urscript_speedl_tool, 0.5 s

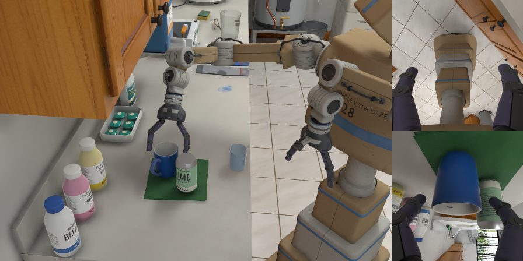R -95 770 951, -12 78 -62, 98 0 -20, 103, tips 0 -60 147, 0 59 147. L 326 733 811, 0 100 0, -63 0 78, 126, tips 0 75 146, 0 -74 147. Camera 1777, 0 59 81, 100 0 0

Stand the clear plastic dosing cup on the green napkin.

speedl(in_tool([-0.005, -0.001, -0.095, 0.03, 0.09, 0.03]), a=5) # right
rq_move(47) # right
set_thumb([0.000, 0.000, 0.000]) # right
set_index([0.000, 0.000, 0.000]) # right
speedl(in_tool([0.000, 0.000, 0.000, 0.00, 0.00, 0.00]), a=5) # left
rq_move(0) # left
set_thumb([0.000, 0.000, 0.000]) # left
set_index([0.000, 0.000, 0.000]) # left
